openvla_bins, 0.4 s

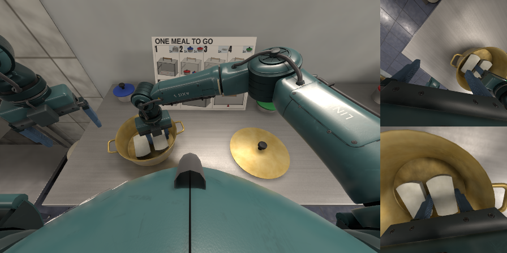R -122 46 538, 0 61 79, 93 -29 22, 52. L -315 14 371, 0 61 79, 84 -42 33, 110. Base. Head 0 52. Camera 475, 0 -62 -79

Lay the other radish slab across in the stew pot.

128 129 130 128 128 128 108 128 128 128 128 128 128 255 128 128 128 128 128
